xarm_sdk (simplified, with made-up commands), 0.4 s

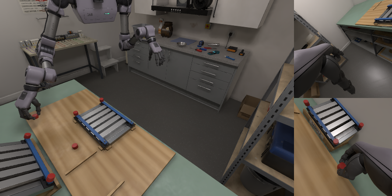R 448 -549 96, 0 -1 -100, 62 -79 0, 18, tips 15 28 124, 22 61 126, 5 62 125, -12 41 59, -27 38 54. L 410 260 214, 0 0 -100, -100 0 0, 96, tips 15 12 123, 26 -105 124, 5 -106 125, -16 -106 122, -40 -102 103. Base. Camera 1237 -365 634, -66 45 -60, 55 83 2
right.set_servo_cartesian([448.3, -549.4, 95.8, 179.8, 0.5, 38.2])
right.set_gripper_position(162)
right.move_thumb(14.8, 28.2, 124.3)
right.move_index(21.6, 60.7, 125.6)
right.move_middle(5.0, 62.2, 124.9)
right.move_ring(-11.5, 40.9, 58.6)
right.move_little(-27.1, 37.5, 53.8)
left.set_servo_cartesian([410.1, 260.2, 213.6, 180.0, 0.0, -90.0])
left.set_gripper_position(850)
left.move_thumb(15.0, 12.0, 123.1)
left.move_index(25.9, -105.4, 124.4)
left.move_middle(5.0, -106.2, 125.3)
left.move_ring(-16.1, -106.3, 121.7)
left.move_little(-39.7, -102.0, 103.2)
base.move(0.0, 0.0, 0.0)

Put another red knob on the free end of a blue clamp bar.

right.set_servo_cartesian([448.5, -544.0, 99.8, 179.8, 0.1, 56.0])
right.set_gripper_position(31)
right.move_thumb(16.7, 42.8, 120.3)
right.move_index(20.7, 52.5, 122.9)
right.move_middle(5.0, 56.5, 122.9)
right.move_ring(-11.5, 41.6, 56.6)
right.move_little(-27.2, 38.8, 51.5)
left.set_servo_cartesian([409.8, 260.1, 213.6, 180.0, 0.0, -90.0])
left.move_thumb(15.0, 11.9, 123.1)
base.move(-0.1, 0.0, 0.0)
